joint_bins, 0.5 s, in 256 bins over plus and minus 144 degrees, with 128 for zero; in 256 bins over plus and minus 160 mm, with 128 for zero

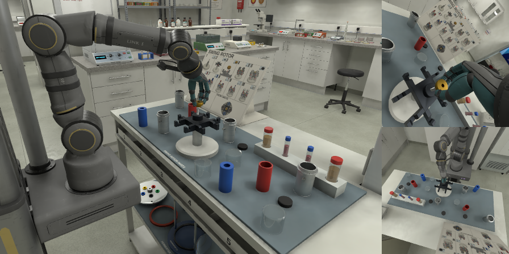R joints 16 -15 -6 117 28 52 -54, 410 -61 185, 1 -1 -100, 94 33 0, 24, tips 13 21 104, 18 58 105, 3 58 105. Torso joints 502. Base. Camera -64 -711 462, 51 75 -42, 83 -56 1

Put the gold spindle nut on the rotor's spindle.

128 128 128 128 128 128 128 31 128 128 128 128 128 128 128 128 128 128 128 128 128
